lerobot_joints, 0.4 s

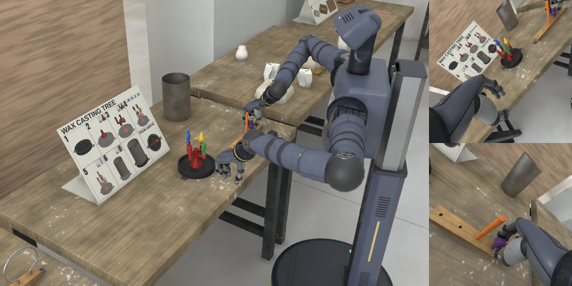R joints 84 62 -110 135 -148 80 -77, 433 -243 850, 0 0 -100, 95 -32 0, 12, tips 16 32 124, 23 61 126, 6 58 125, -10 40 62, -21 39 56. L joints 11 101 -17 132 89 -41 7, 405 301 963, 1 0 -100, -82 57 -1, 30, tips 15 -24 124, 24 -69 126, 6 -70 125, -10 -41 66, -21 -39 60. Torso joints 660. Base. Camera 160 1525 1887, 20 -82 -54, -97 -24 0
{"right_j1.pos": 83.6, "right_j2.pos": 61.9, "right_j3.pos": -109.6, "right_j4.pos": 134.6, "right_j5.pos": -147.7, "right_j6.pos": 80.5, "right_j7.pos": -77.3, "right_grip.pos": 13, "right_thumb_x.pos": 15.6, "right_thumb_y.pos": 32.4, "right_thumb_z.pos": 123.6, "right_index_x.pos": 23.3, "right_index_y.pos": 60.9, "right_index_z.pos": 125.6, "right_middle_x.pos": 5.6, "right_middle_y.pos": 58.5, "right_middle_z.pos": 125.0, "right_ring_x.pos": -9.7, "right_ring_y.pos": 40.3, "right_ring_z.pos": 62.1, "right_little_x.pos": -20.6, "right_little_y.pos": 39.2, "right_little_z.pos": 55.8, "left_j1.pos": 10.6, "left_j2.pos": 100.5, "left_j3.pos": -16.9, "left_j4.pos": 132.2, "left_j5.pos": 89.3, "left_j6.pos": -41.4, "left_j7.pos": 6.9, "left_grip.pos": 31, "left_thumb_x.pos": 14.9, "left_thumb_y.pos": -24.1, "left_thumb_z.pos": 124.2, "left_index_x.pos": 23.5, "left_index_y.pos": -69.1, "left_index_z.pos": 125.7, "left_middle_x.pos": 6.2, "left_middle_y.pos": -69.5, "left_middle_z.pos": 125.5, "left_ring_x.pos": -10.0, "left_ring_y.pos": -40.6, "left_ring_z.pos": 66.5, "left_little_x.pos": -21.0, "left_little_y.pos": -38.8, "left_little_z.pos": 59.7, "t1.pos": 659.9, "forward.pos": 0.0, "left.pos": 0.0, "turn_left.pos": 0.0}

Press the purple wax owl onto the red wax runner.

{"right_j1.pos": 84.0, "right_j2.pos": 62.0, "right_j3.pos": -109.3, "right_j4.pos": 134.8, "right_j5.pos": -147.2, "right_j6.pos": 80.7, "right_j7.pos": -77.5, "right_grip.pos": 1, "right_thumb_x.pos": 17.1, "right_thumb_y.pos": 51.9, "right_thumb_z.pos": 116.4, "right_index_x.pos": 22.4, "right_index_y.pos": 49.6, "right_index_z.pos": 121.3, "right_middle_x.pos": 5.3, "right_middle_y.pos": 49.1, "right_middle_z.pos": 120.5, "right_ring_x.pos": -9.7, "right_ring_y.pos": 40.7, "right_ring_z.pos": 57.9, "right_little_x.pos": -20.5, "right_little_y.pos": 39.3, "right_little_z.pos": 53.4, "left_j1.pos": 10.6, "left_j2.pos": 100.6, "left_j3.pos": -16.9, "left_j4.pos": 132.2, "left_j5.pos": 89.3, "left_j6.pos": -41.4, "left_j7.pos": 6.9, "left_grip.pos": 32, "left_thumb_x.pos": 15.1, "left_thumb_y.pos": -24.0, "left_thumb_z.pos": 124.3, "left_index_x.pos": 23.6, "left_index_y.pos": -69.1, "left_index_z.pos": 125.8, "left_middle_x.pos": 6.2, "left_middle_y.pos": -69.6, "left_middle_z.pos": 125.4, "left_ring_x.pos": -10.0, "left_ring_y.pos": -40.6, "left_ring_z.pos": 66.5, "left_little_x.pos": -20.8, "left_little_y.pos": -38.7, "left_little_z.pos": 59.7, "t1.pos": 659.9, "forward.pos": 0.0, "left.pos": 0.0, "turn_left.pos": 0.0}
